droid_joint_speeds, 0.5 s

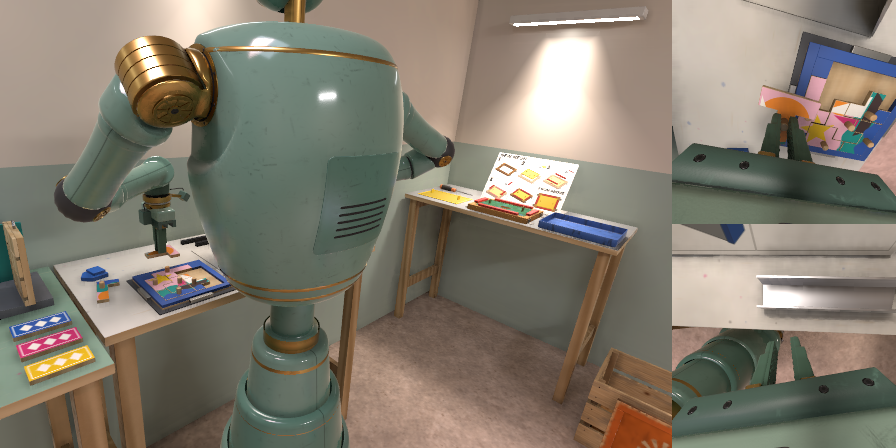R joints -23 68 -30 136 41 -73 67, 215 -296 71, 25 7 -97, 26 -97 0, 20. L joints 45 17 -60 82 80 -112 -2, 453 101 76, 1 0 -100, -100 0 -1, 11. Torso joints 450. Base. Camera -574 494 516, 65 -69 -32, -71 -70 8

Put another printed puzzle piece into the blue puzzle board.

[0.00, 0.00, 0.00, 0.00, 0.00, 0.00, 0.00, 0.82, -0.11, -0.02, 0.05, 0.15, -0.02, -0.14, 0.84, 1.00, 0.001, 0.000, 0.000, 0.000]
